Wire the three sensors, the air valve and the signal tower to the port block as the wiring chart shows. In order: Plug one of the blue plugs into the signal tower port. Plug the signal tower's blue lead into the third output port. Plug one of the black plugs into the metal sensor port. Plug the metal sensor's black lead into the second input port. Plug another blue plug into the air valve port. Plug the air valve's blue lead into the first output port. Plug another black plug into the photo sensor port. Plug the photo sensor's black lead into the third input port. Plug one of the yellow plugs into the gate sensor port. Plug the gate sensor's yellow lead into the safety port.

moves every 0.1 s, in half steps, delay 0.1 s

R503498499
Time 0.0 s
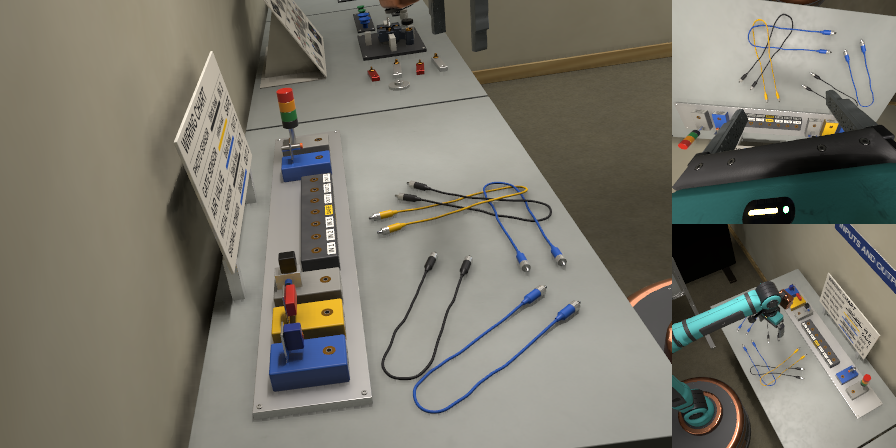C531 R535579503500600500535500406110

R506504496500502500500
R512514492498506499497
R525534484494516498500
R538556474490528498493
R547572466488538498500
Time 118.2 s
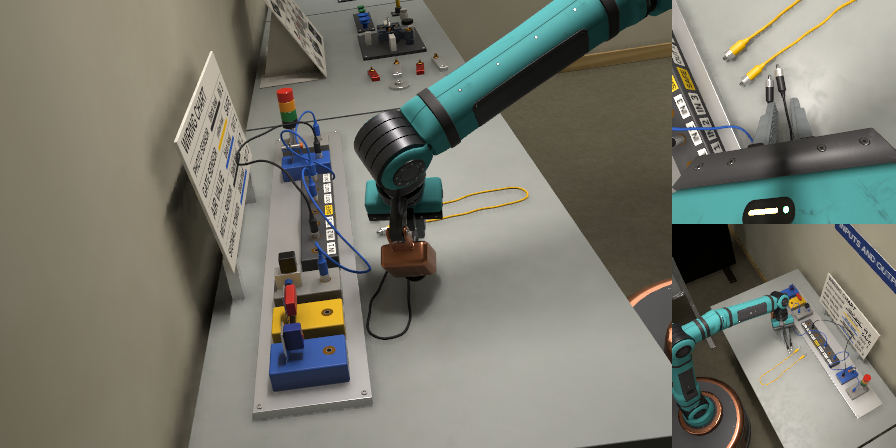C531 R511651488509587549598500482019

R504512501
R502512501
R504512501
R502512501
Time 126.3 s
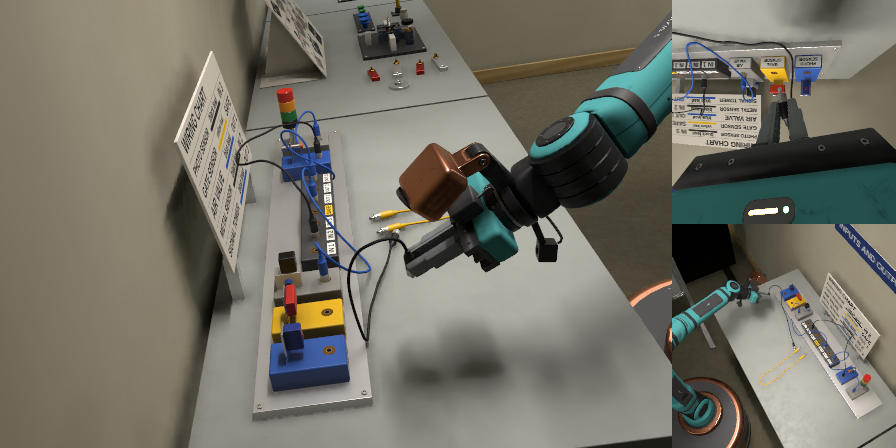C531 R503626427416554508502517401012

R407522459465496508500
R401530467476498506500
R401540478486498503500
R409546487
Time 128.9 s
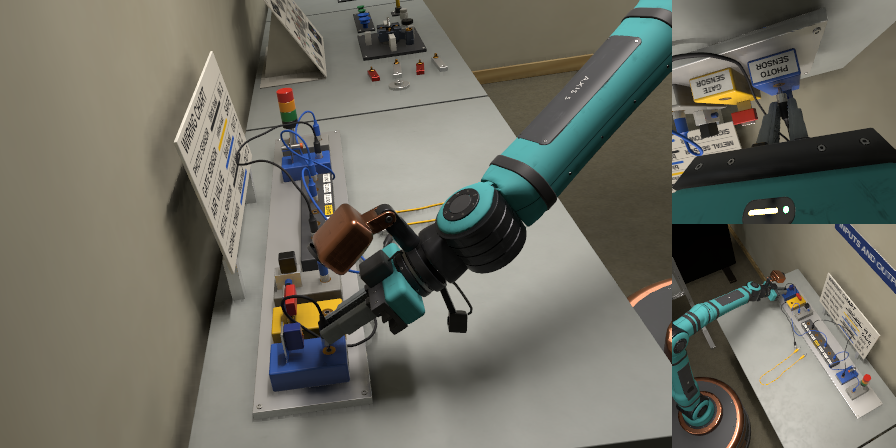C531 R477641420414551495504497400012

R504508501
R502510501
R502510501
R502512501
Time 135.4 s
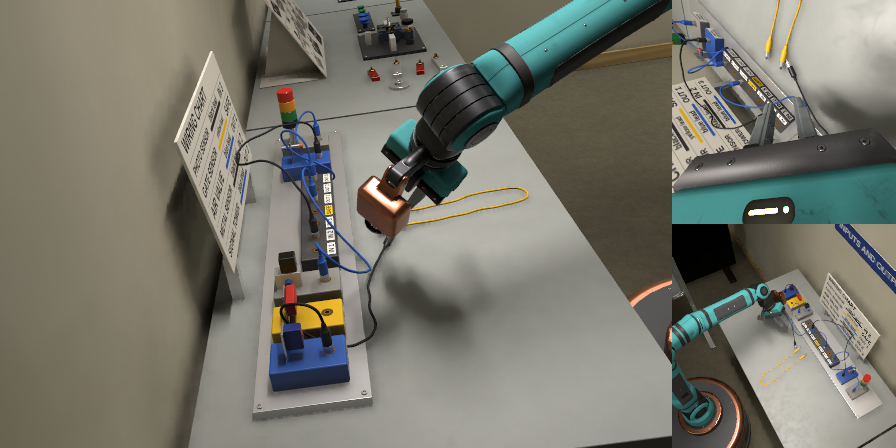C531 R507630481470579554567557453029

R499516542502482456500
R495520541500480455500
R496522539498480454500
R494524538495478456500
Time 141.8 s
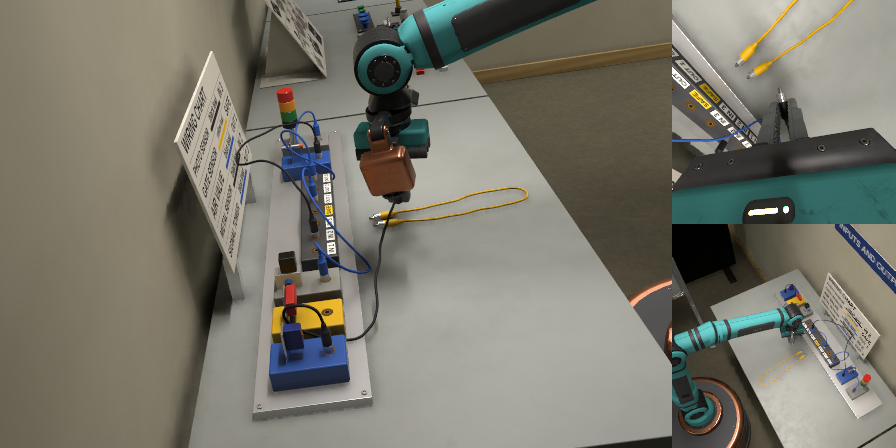C531 R508640498501600498597499475012

R503478499456516520500
R500480500459518523500
R500480500459520523500
R497482503461522524500
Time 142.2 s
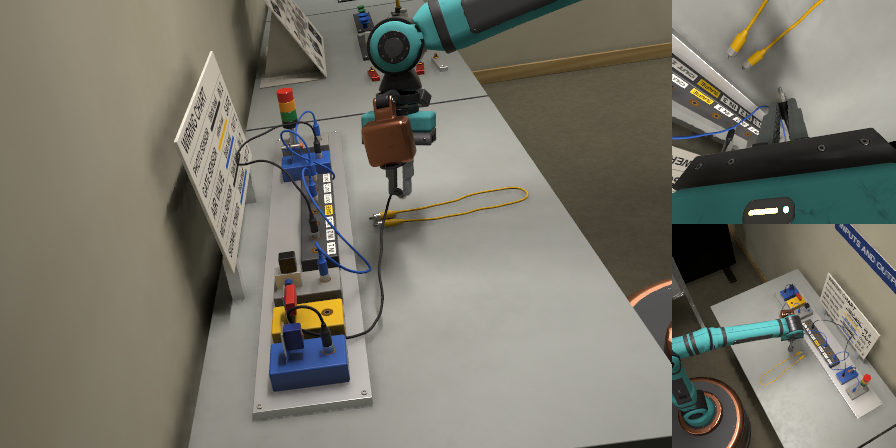C531 R508637498488595473594502466012

R497484503463522525500
R492486504465524525500
R492488504466526528500
R490490505469530527500
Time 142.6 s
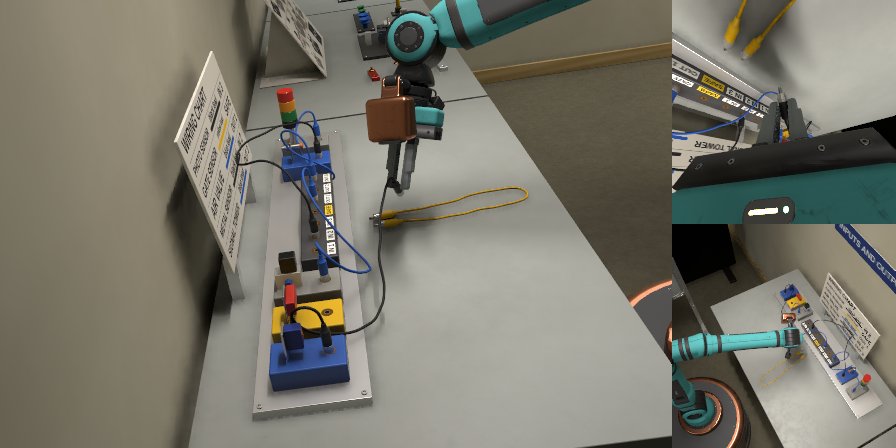C531 R507635498474587458589505456012

R490492505469532527500
R489492507471534526500
R486492508472534524500
R483494511474536522500
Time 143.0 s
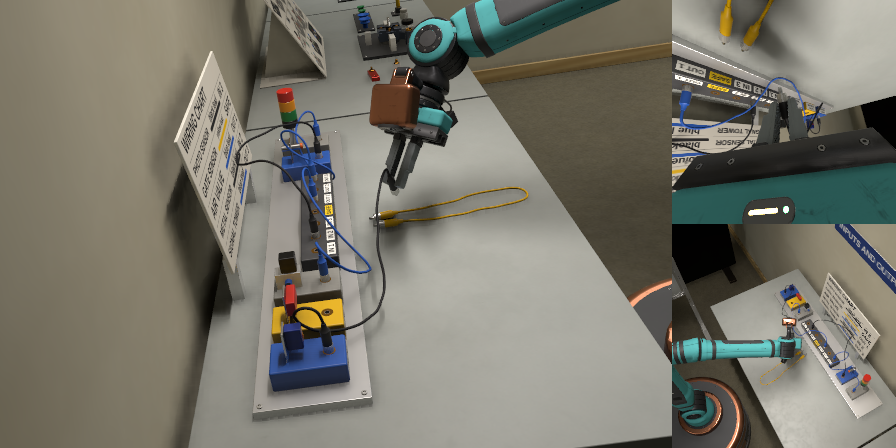C531 R505634499455574450580509441012

R481494512476538523500
R479496511477542521500
R477498511480542520500
R474500512480544518500
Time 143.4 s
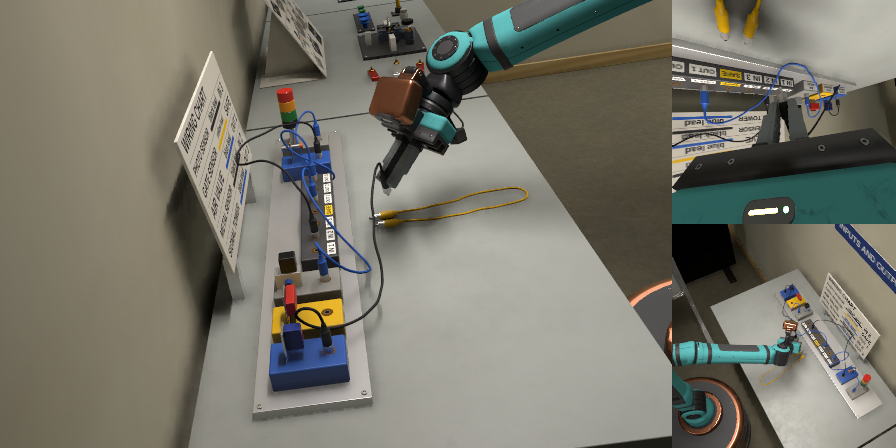C531 R502633501437561452565508425012

R472500511481544516500
R470502512482546513500
R465504513483546511500
R455510511485540507500
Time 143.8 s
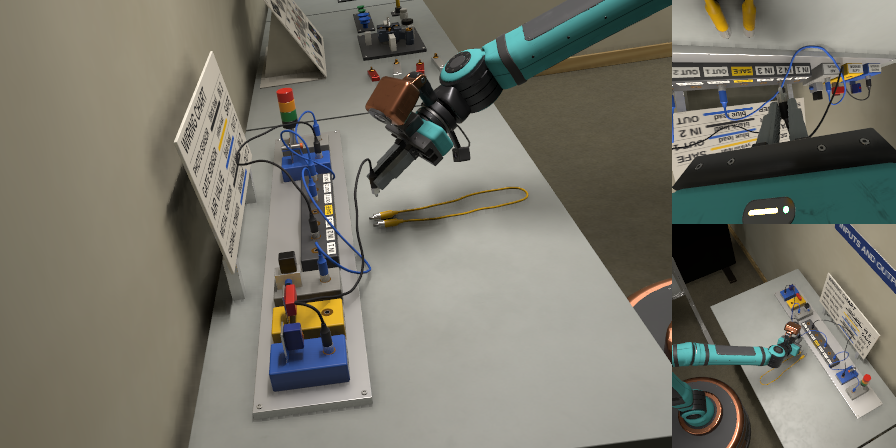C531 R497633503422550462545504411012

R447514510487532506500
R437518504492520504500
R431518496
R428516492
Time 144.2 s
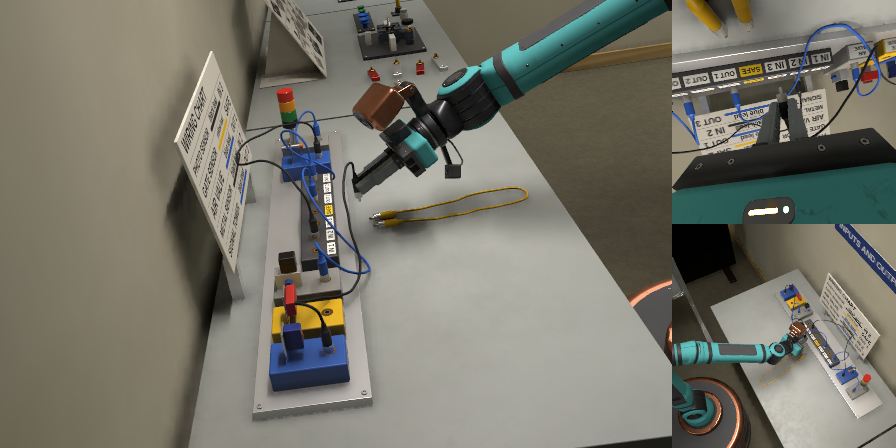C531 R488636504414545475527498404012

R427512490
R432508487
R438504488
R455502489
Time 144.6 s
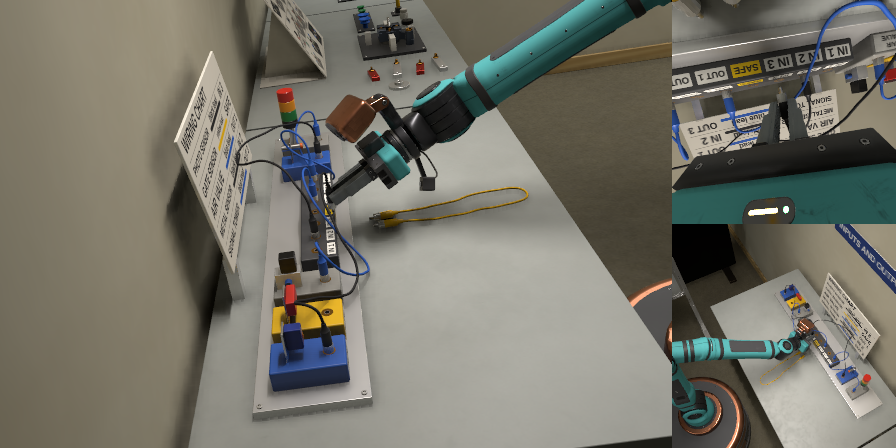C531 R478638503414545476526498403012

R469500491
R485498494
hold
hold
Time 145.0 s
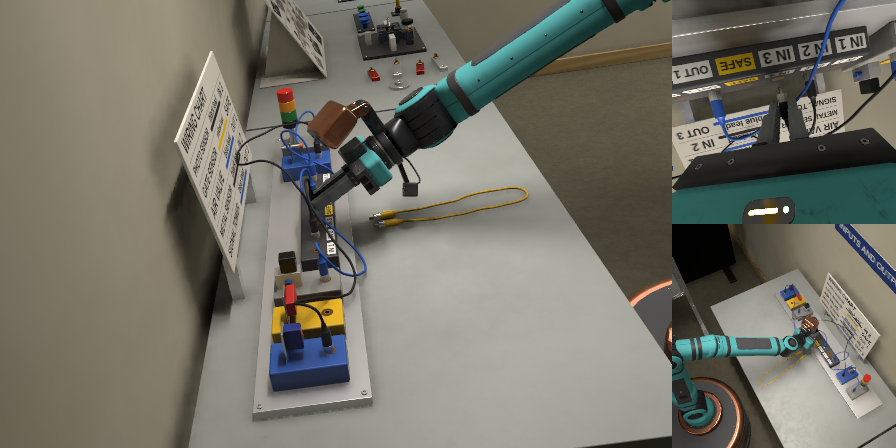C531 R471639502414544476526498403012

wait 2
R503498499
R503500499
R503504499
R503506499
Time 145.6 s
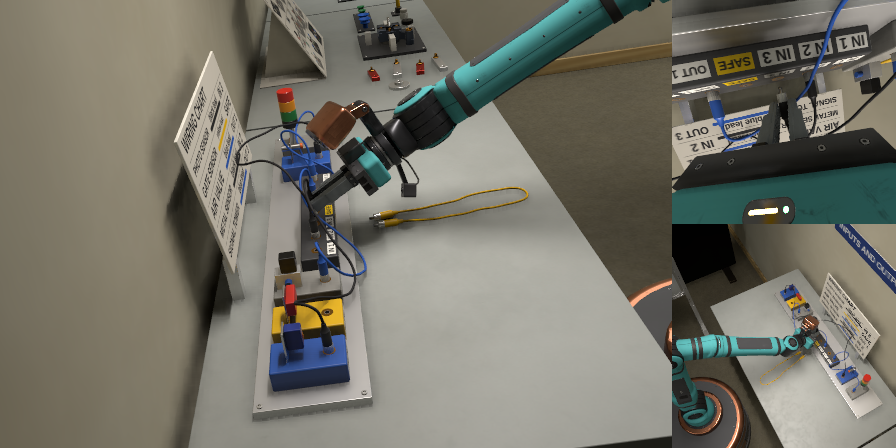C531 R471639502414544476526498403012

R503508499
R503508499
R503508499
R501510498
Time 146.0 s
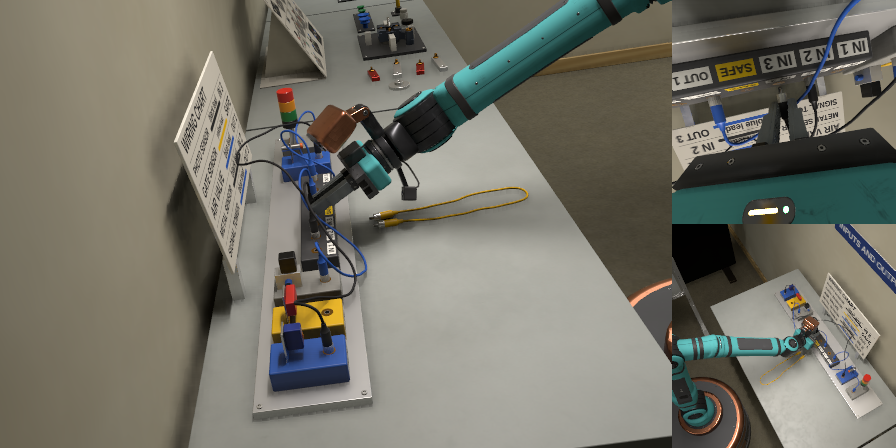C531 R471641502414544476526498403012

R501510498
R501510498
R503510499
R503510499
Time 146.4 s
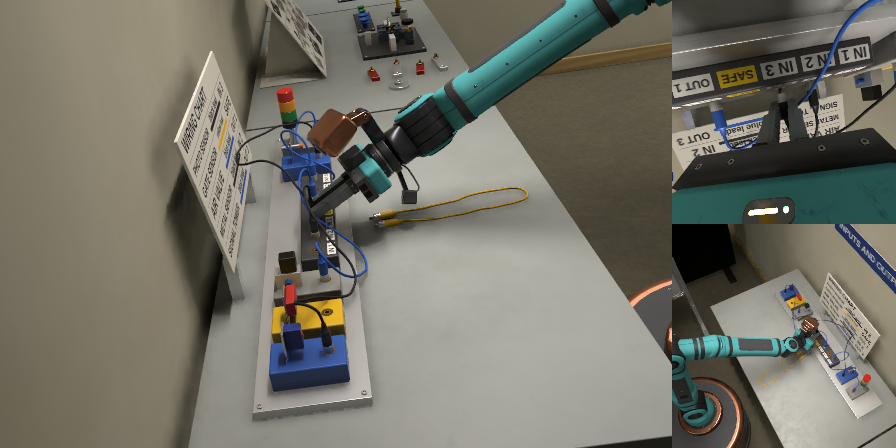C531 R471642502414544476526498403012

R503512499
R503514499
R503516499
R503518499
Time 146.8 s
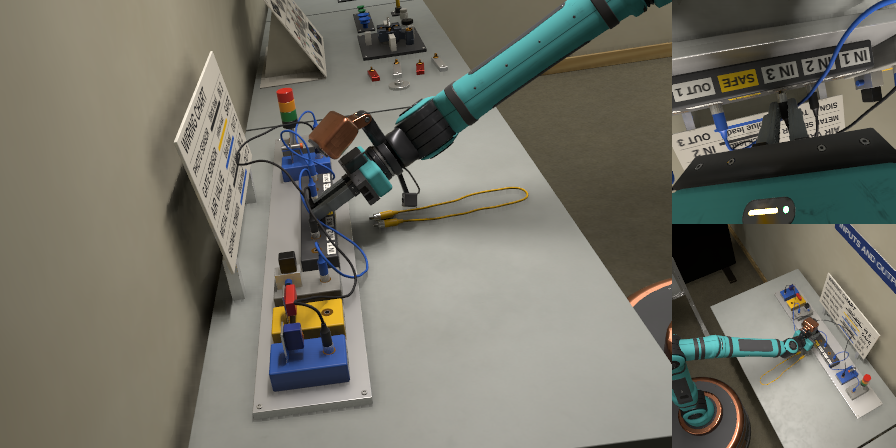C531 R471643502413543476526498403012

R503516499
hold
hold
hold
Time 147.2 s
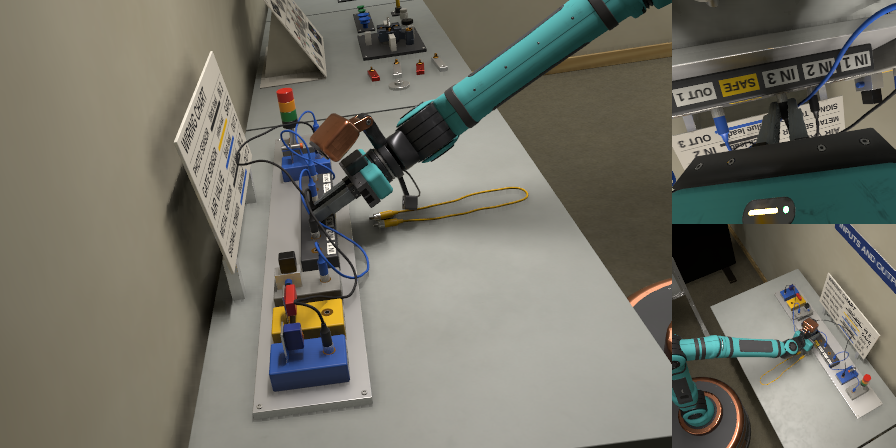C531 R471644502413542476526498403012

R503506499
R503500499
R503496499
R503492499
hold
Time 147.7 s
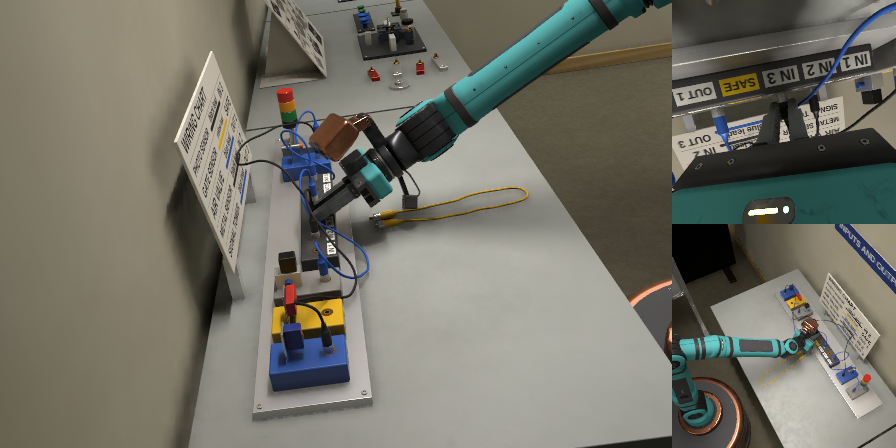C531 R471644502413544476526498403012

hold
hold
hold
hold
R503496499500500500500
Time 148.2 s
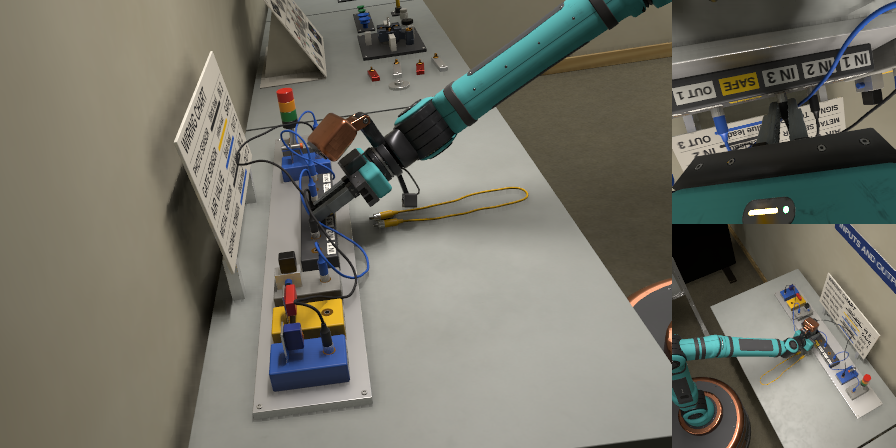C531 R471644501414545476526498403012

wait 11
R503496499500500500515
hold
hold
hold
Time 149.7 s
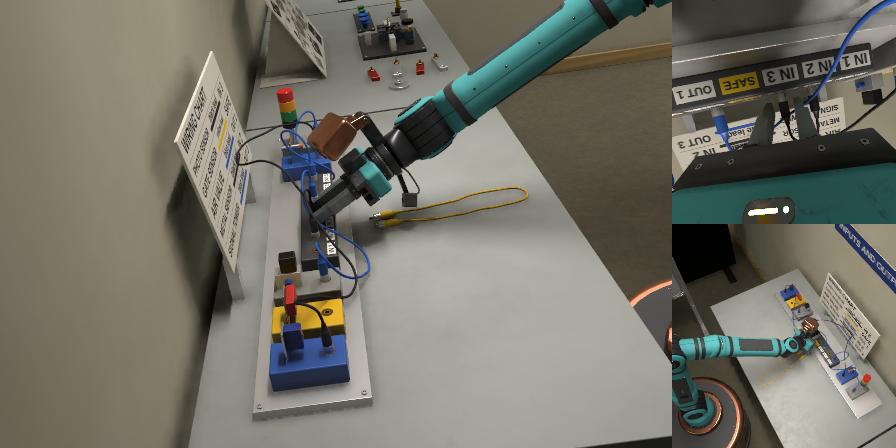C531 R471644501414545476526498403027

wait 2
R514490503499500502500
R528480506
R555464514
R577450518
R588444522494504498500
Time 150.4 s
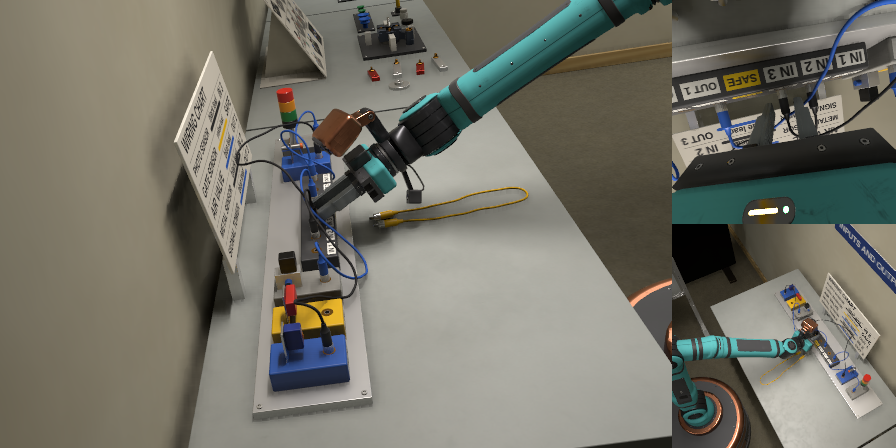C531 R474642502414544476526498403027

R588446522487506495500
R575456517476510489500
R557466513467512485500
R544474508460516481500
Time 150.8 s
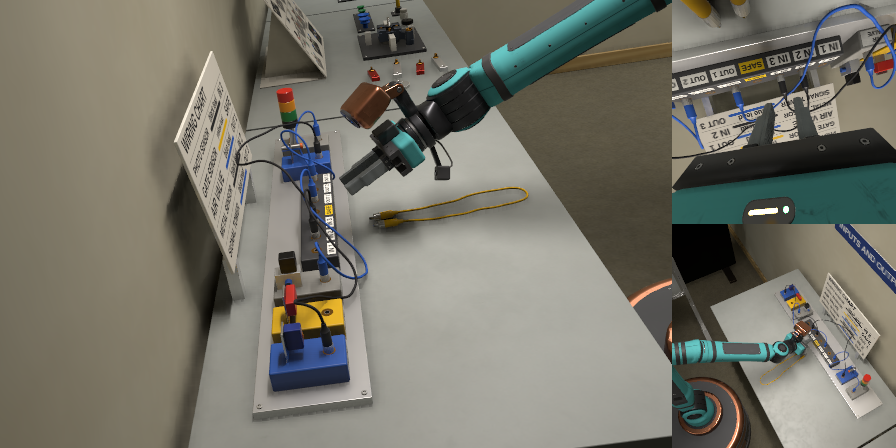C531 R487634506414544475524492403027

R536480507458516480500
R532484506458518480500
R530484505458518480500
R526486504458518480500
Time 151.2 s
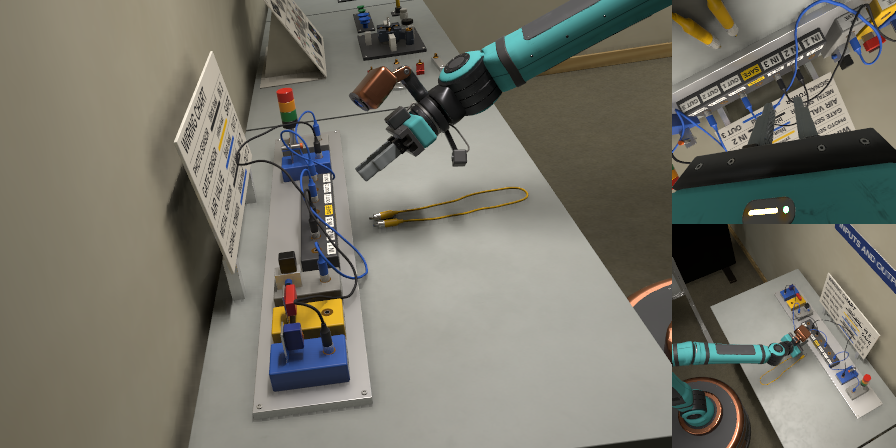C531 R493631507416547472513469406027

R525488503459518478500
R523490502462520477500
R523490502462520477500
R523490502462522477500
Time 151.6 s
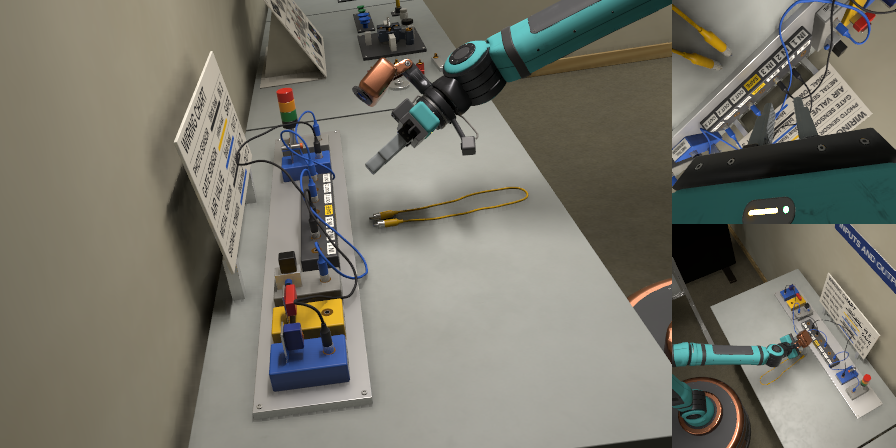C531 R497629508419550470500448415027

R520492503462522477500
R518494503463522478500
R518494503464522476503
R519496501464524476500
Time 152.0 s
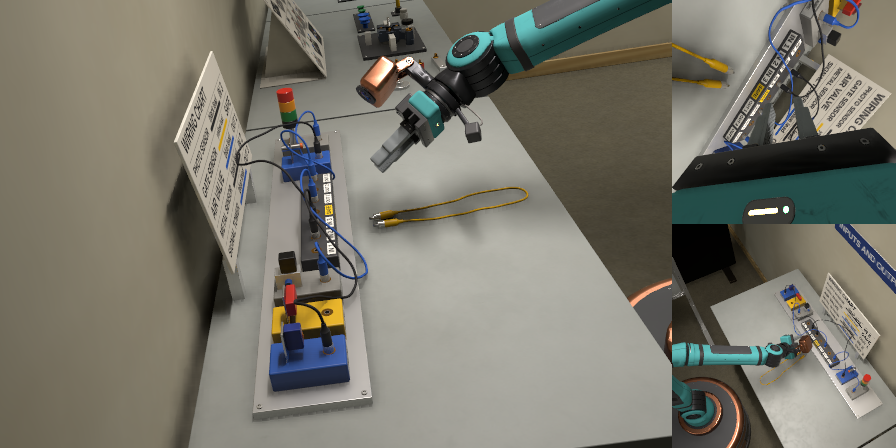C531 R500628508422554468481431430027

R517494500464524476496
R517496500467526475500
R515496501467526475496
R515498501469526475500
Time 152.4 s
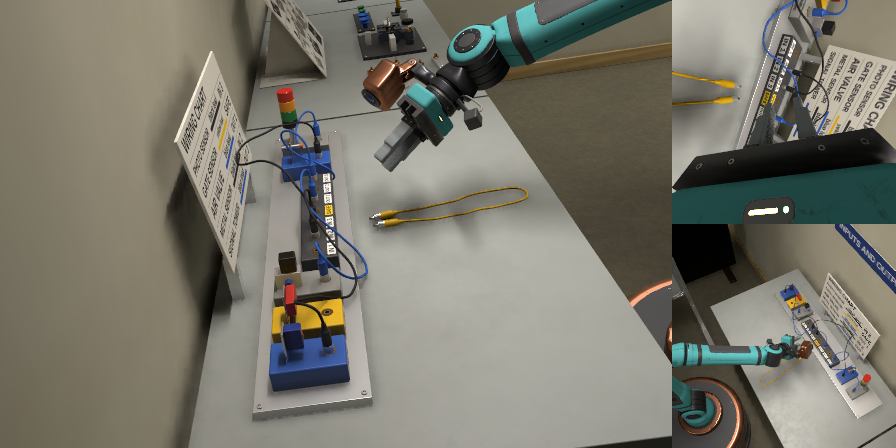C531 R502628508425557467465424446027

R515500501469528475500
R515500501469528475500
R515500501469530475500
R513500500469530475500
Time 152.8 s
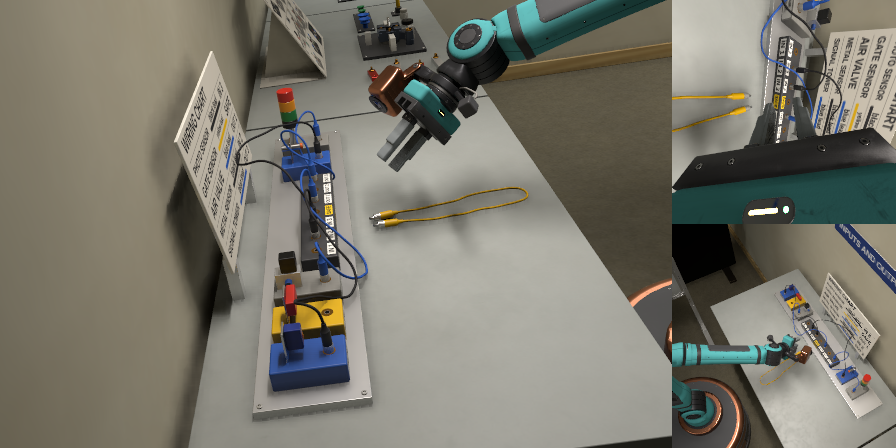C531 R505628509429562468446422469025

R512502502471530476503
R512502502471530476500
R512502502473532475496
R513502500473534475500
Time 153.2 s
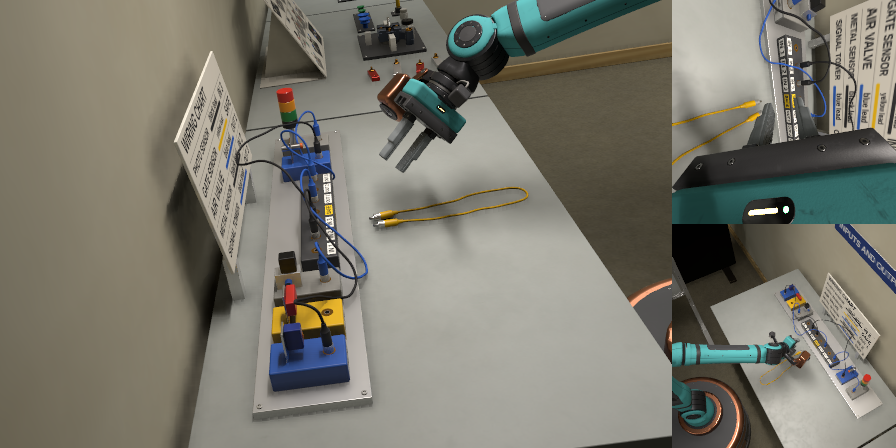C531 R506629509432566469433426492028

R513502500473534475500
R510504502474534478500
R509506504474534478500
R507506503476536478500
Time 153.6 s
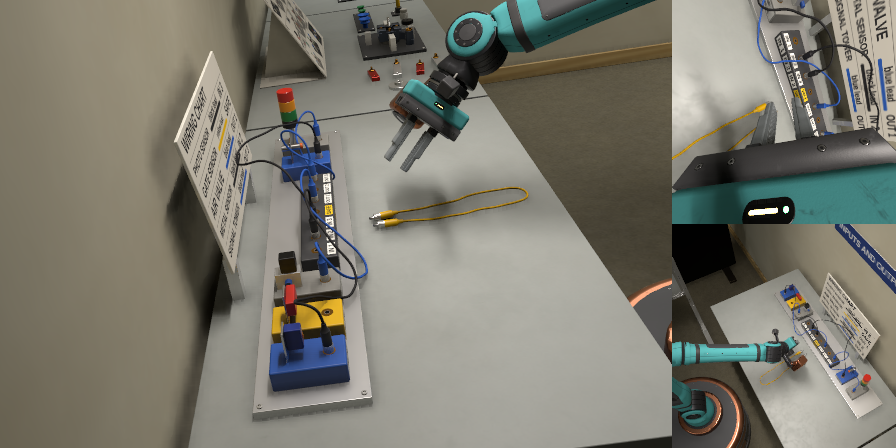C531 R508630509435570471424436515022

R508506501476538478503
R508508501476538478500
R508508501476538478496
R507510503478538479500
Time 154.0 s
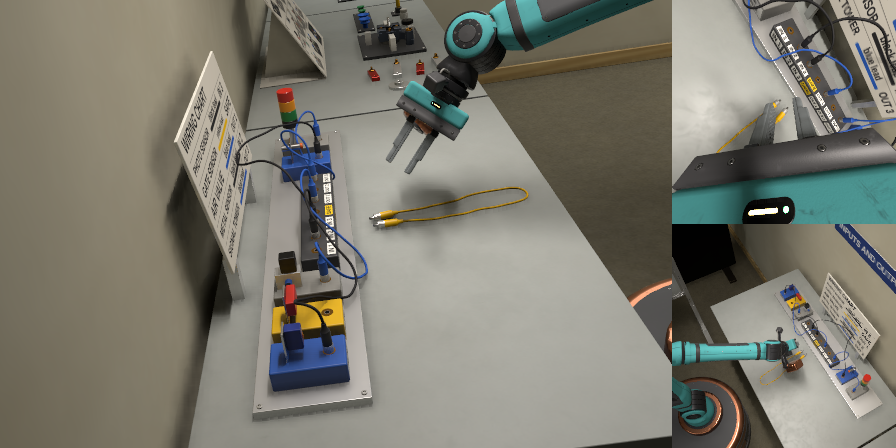C531 R509631509438574474423449539025

R507510503478540479500
R508510501479540482500
R506510500479540482500
R506512502481540482500
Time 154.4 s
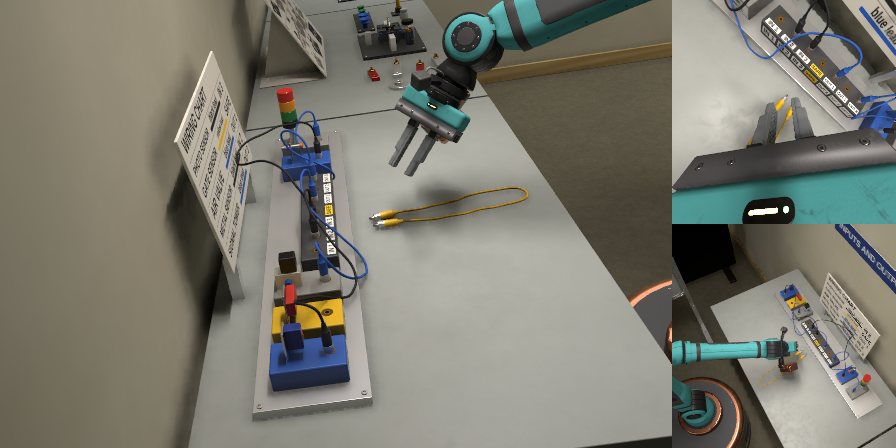C531 R510633510441578478429463560021

R506512502481542482500
R505512504482542485500
R504512501482544485500
R502514501482544485500
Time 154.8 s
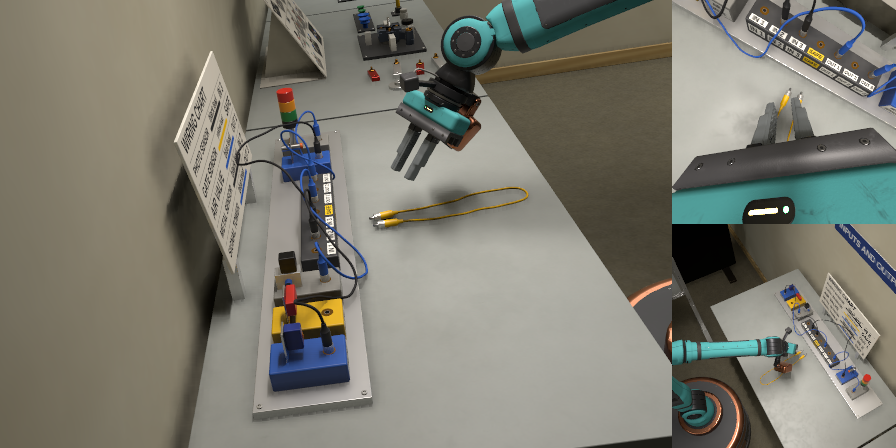C531 R510635510444581482440475576021

R502516501484544485500
R501518503483544487500
R501520503485546490500
R499522502485546490500
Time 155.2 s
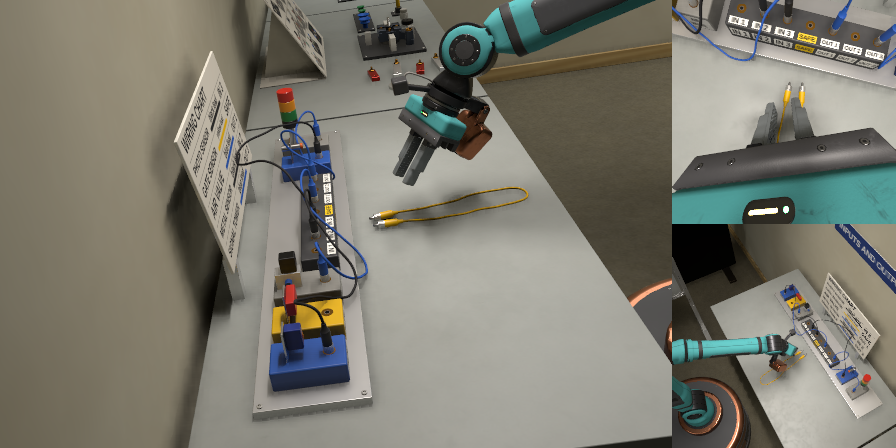C531 R510638511447584488461488591021

R495526502485546490500
R491534501486542491500
R487540501488538493500
R485542499493528495500
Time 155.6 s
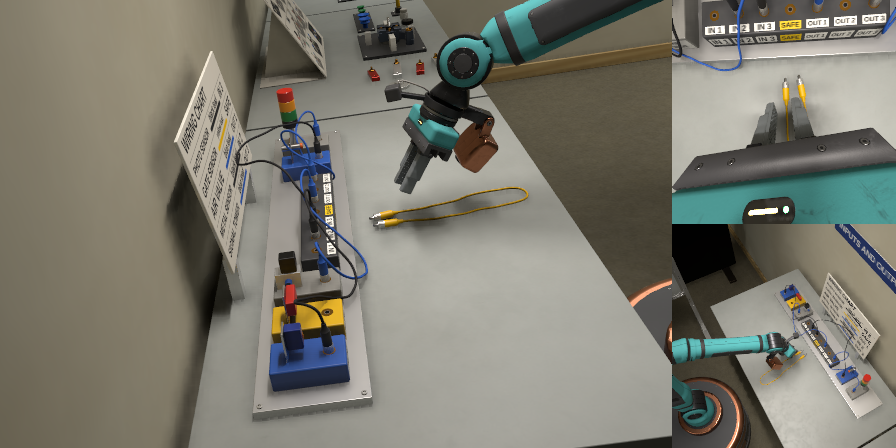C531 R509642511449586493482497598021

R484538498
R490526498
hold
hold
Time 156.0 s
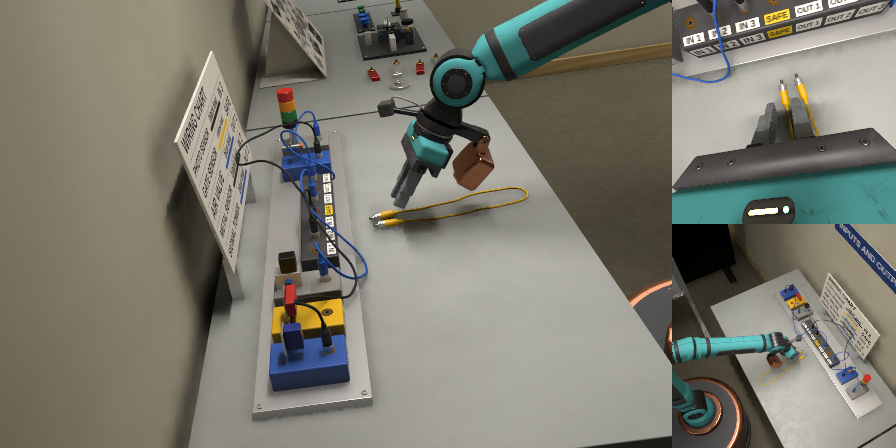C531 R506649511450587497494500600021

hold
hold
R501500498
R498502499
R498506499
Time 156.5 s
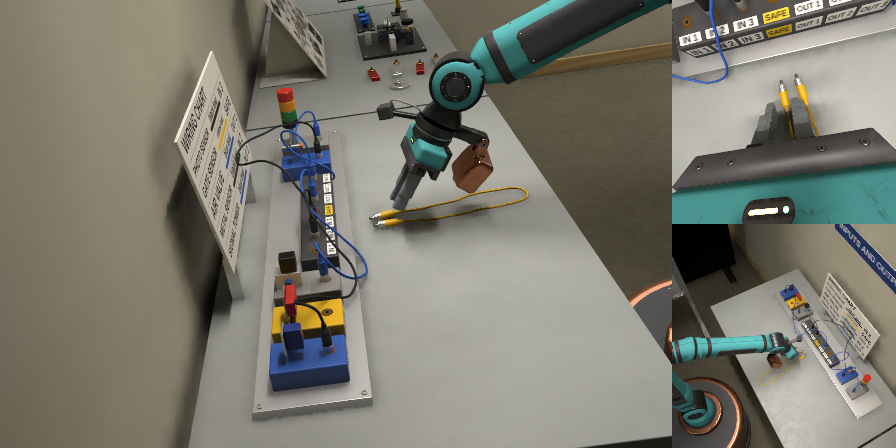C531 R506649511450587497494500600021

R496510500
R496512499
R496512499
R496512499
